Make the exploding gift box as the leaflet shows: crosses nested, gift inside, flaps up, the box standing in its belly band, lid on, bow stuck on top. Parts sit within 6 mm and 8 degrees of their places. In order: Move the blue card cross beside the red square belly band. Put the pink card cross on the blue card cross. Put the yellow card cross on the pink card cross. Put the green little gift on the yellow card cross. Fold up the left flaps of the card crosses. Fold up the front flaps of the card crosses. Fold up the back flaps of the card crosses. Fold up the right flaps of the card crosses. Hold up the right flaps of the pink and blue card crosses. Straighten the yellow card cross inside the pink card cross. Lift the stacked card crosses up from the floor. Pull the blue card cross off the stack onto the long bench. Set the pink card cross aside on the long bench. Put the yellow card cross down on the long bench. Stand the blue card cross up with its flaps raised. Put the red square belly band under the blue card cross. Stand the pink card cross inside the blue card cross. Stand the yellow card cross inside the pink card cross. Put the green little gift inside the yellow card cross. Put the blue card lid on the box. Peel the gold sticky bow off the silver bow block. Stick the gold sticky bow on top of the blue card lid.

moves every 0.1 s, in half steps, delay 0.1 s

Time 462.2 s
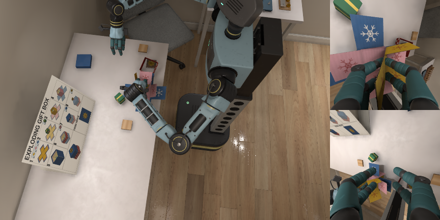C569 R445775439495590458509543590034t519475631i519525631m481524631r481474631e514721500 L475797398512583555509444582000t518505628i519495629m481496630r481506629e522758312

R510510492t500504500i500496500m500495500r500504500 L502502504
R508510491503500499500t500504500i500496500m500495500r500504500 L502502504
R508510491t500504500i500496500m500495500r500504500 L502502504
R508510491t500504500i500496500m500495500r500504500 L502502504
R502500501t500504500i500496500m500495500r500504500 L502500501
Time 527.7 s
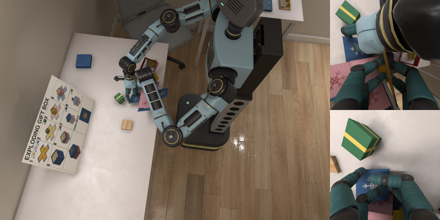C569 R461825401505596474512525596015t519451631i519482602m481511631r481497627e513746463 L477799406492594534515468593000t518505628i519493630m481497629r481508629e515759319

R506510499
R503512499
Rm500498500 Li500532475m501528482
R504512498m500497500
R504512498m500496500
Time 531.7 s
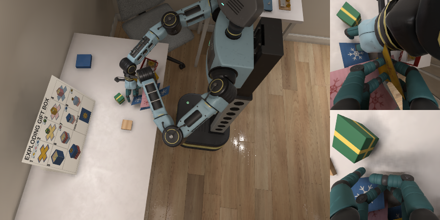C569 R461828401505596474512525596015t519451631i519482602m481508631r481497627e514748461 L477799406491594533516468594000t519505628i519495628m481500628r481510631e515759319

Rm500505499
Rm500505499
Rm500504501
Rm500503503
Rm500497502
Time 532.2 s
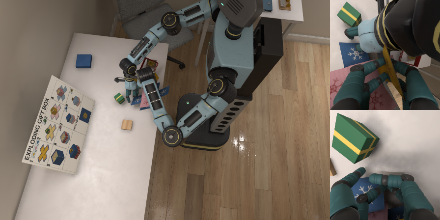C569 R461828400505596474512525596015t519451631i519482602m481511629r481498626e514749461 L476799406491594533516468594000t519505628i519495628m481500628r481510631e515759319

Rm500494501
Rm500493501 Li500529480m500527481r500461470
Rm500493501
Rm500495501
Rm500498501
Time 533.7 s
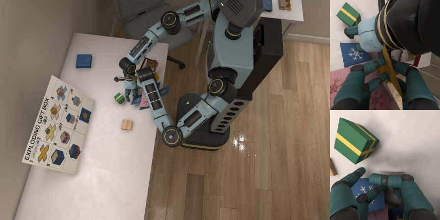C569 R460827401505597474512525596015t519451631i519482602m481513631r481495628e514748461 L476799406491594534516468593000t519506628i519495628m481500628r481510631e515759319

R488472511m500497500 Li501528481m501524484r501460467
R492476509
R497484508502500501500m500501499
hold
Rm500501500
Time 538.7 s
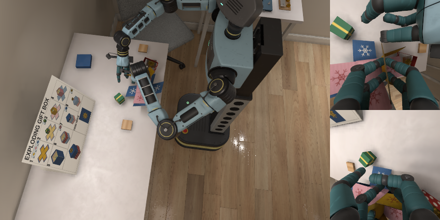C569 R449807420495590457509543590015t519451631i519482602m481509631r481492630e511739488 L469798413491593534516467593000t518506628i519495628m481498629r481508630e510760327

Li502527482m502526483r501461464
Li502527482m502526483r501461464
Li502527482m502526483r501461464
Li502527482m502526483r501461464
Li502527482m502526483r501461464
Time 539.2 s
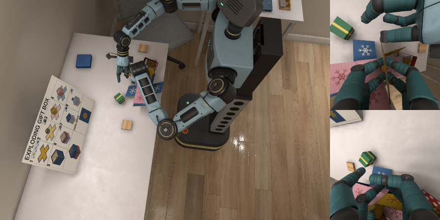C569 R449807420495590457509543590015t519451631i519482602m481509631r481492630e511739488 L469798413491593534516467593000t518506628i519495628m481498629r481508630e510760327

Li502527482m502526483r501461464
Li502527482m502526483r501461464
Li502527482m502526483r501461464
Li502527482m502526483r501461464
Li502527482m502527483r501461464
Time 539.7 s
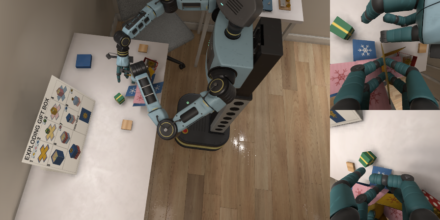C569 R449807420495590457509543590015t519451631i519482602m481509631r481492630e511739488 L469798413491593534516467593000t518506628i519495628m481498629r481508630e510760327

Li502527482m502527483r501461464
Li502527481m502527482r501461463
Li502527482m502527482r501461464
Li502527482m502527482r501461464
Li502527482m502527482r501461464
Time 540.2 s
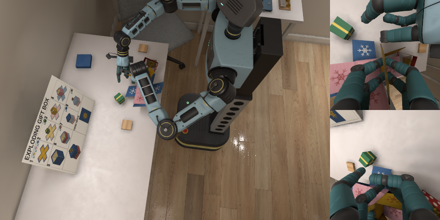C569 R449807420495590457509543590015t519451631i519482602m481509631r481492630e511739488 L469798413491594534516468593000t518506628i519495628m481498630r481508630e510760327

Li502527482m502527482r501461464
Li502527482m502527482r501461464
Li502527482m502527482r501461464
Li502527482m502527482r501461464
Lt500481489i502527482m502527482r501461464
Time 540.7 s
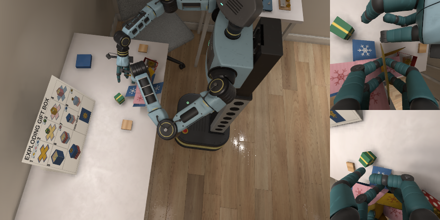C569 R449807420495590457509543590015t519451631i519482602m481509631r481492630e511739488 L469798413491593534516467593000t518506628i519495629m481498630r481508630e510760327

Li502527482m502527482r501461464
Li501527482m502527482r501461464
Li501527482m502527482r501461464
Li501527482m502527482r501461464
Li501527482m502528482r501461464
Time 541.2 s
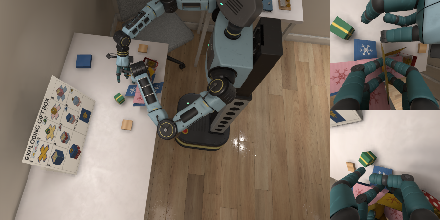C569 R449807420495590457509543590015t519451631i519482602m481509631r481492630e511739488 L469798413491593534516467593000t518506628i519495629m481498630r481508630e510760327

Li501527482m502528482r501461464
Li501527482m502528481r501461464
Li501527482m502528481r501461464
Li501527482m502528481r501461464
Li501527482m502528481r501461464
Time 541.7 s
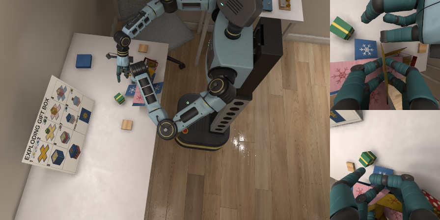C569 R449807420495590457509543590015t519451631i519482602m481509631r481492630e511739488 L469798413491593534516467593000t518506628i519495629m481497630r481507630e510760327

Li501527482m502528481r501461464
Lt499482489i501527482m501529481r501461464
Li501527482m501529481r501462464
Li501527482m501529480r501461464
Li501527482m501529480r501462464
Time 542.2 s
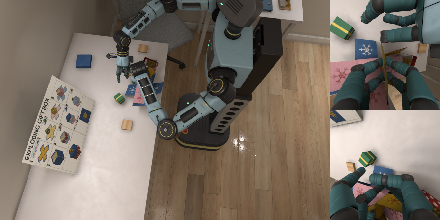C569 R449807420495590457509543590015t519451631i519482602m481509631r481492630e511739488 L469798413491593534516467593000t518506628i519495629m481497630r481507630e510760327

Li501527482m501529480r501462464
Lt500482489i501527482m501529480r501462464
Li501527482m501529480r501462464
Li501527482m501529480r501462464
Li501527482m501529480r501462464
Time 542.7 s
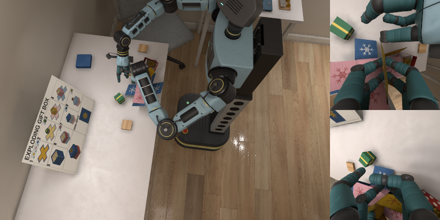C569 R449807420495590457509543590015t519451631i519482602m481509631r481492630e511739488 L469798413491593534516467593000t518506628i519495629m481497630r481507630e510760327

Li501527482m501529480r501462464
Li501527482m501529480r501462464
Rt500510500i500507507m500507500r500493501 Li501527482m501529479r501462464
R502492508t500504500i500554529m500535500r500463502 Li501527482m501529479r501462464
R502484518502498501500t500490500i500570528m500546500r500453501 L503500499501500503500i501527482m501529479r501462464
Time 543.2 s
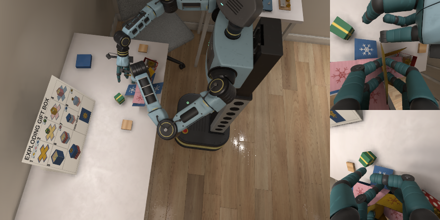C569 R449807420495590457509543590014t519456631i519486606m481513632r481489630e511739488 L469798413491593534516467593000t518506628i519495629m481497630r481507630e510760327

R503470535502496501500t500478500i500573518m500548499r500451500 L504502501501500506500i501527482m501530479r501462464
R504456548502494504500 L506500499500500507500i501527482m501530479r501462464
R503448562502492504500t500489499i500525498r500483498 L506500499500500507500i501527482m501530480r501462465
R503446564502492504500 L503500499502500508500i501527481m501530479r501462464
R507446567502492501500 L503500499502500508500i501527482m501530479r501462465
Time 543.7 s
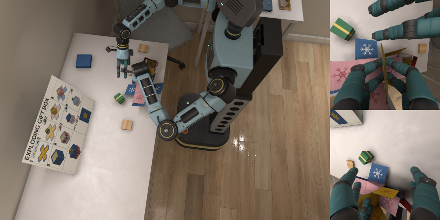C569 R449800428494591458506542591112t519435631i519564632m481565632r481435632e513736495 L469798413487593534517468593000t518506628i519495629m481497630r481507630e511760326

R512450565503490502500 L503502499502500508500
R528456564504484505500 L503500499502500508500
R543466559506476509500 L503502499502500508500
R557476552508468510500e532476561 L504500498501500510500
R565482547508464510500 L504500498501500510500
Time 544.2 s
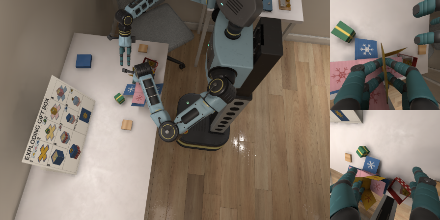C569 R454791441494592460494539592112t519434631i519566631m481566631r481434631e517731507 L469798413482592535519468593000t518506628i519495629m481497630r481507630e512760325

R569484545510464511500 L504500498501500510500
R570484546508464513500 L504500498502500508500
R570484546508462513500 L504502498502500508500
R571486544508462513500 L504500498502500508500t500482490i501527482m501530479r501462465
R567488537510464511500 L504502498502500508500i501527482m501530479r501462465
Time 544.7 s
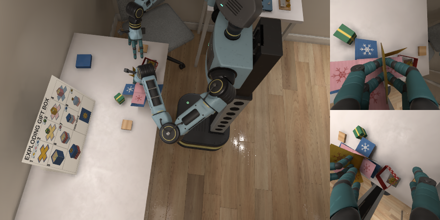C569 R467788451495593465467532589112t519434631i519566631m481566631r481434631e526727520 L470798413476590536521469593000t518506628i519495629m481497630r481507630e513761323

R561492523513466513500 L503502499502500508500i501527482m501530478r501462465
R554498505515466514500 L503500499502500508500
R550504490515468517500 L502500497502500508500
R545508482517468518500 L502500497502500508500
R545508479516470520500 L504502498502500508500
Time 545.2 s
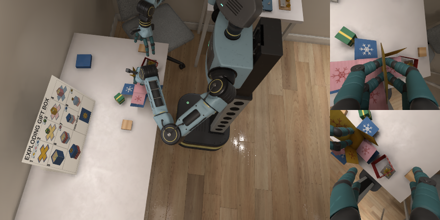C569 R479787454492596472444519581112t519434631i519566631m481566631r481434631e533726527 L470798412471589536523470593000t518506628i519495629m481497630r481507630e514761322

R545506479516470520500e500486500 L503500499502500508500
R546506477516470520500 L503502499502500508500
R544506476516470520500 L503500499502500508500i501527482m501531478r501462465
R544508476516470520500 L504502498502500508500
R544508476516470520500 L504500498502500508500
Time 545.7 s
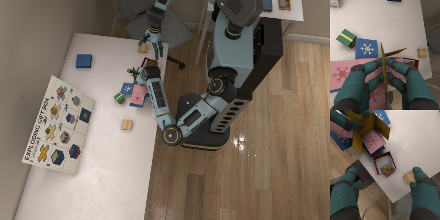C569 R487789450483597480426501568112t519434631i519566631m481566631r481434631e533723527 L470798412466586537524470592000t518506628i519495629m481497630r481507629e516761320

R544508476516470520500 L504500498499500509500
R544506476516470520500 L504500501499500509500
R546506477517470518500 L504500501502500508500
R542506480517472518500 L504500501502500508500
R538506482513476516500
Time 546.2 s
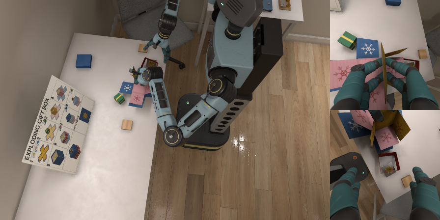C569 R496791446473595487415483550112t519434631i519566631m481566631r481434631e531723525 L471798412461584537526471592000t518506628i519495629m481497630r481507629e517761319

R531504485510482514500 L503500499501500506500i501527482m501531477r501463466
R524504489508486510500 L501502498
R514502493506490506500
hold
hold
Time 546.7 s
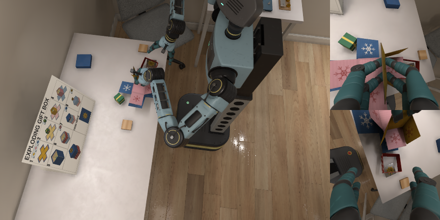C569 R501792443466594490412472538112t519434631i519566631m481566631r481434631e528723522 L471798412458583538527472592000t518506628i519495629m481497630r481507629e518762318

R503498499
L503500499
Li501527482m501532476r501463466
hold
hold
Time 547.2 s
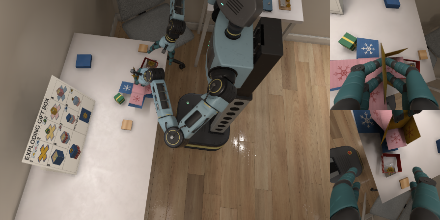C569 R501791443466594490412472537112t519434631i519566631m481566631r481434631e528722522 L471799412458583538527472592000t518506628i519495629m481497630r481507629e518762318

R501500498
hold
hold
hold
hold
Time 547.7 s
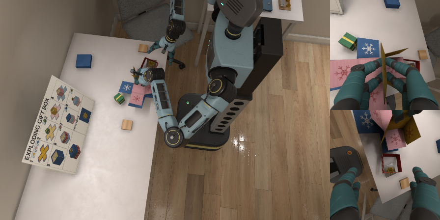C569 R501792443466594490412472537112t519434631i519566631m481566631r481434631e528722522 L471799412458583538527472592000t518506628i519495629m481497630r481507629e518762318

hold
hold
hold
hold
hold
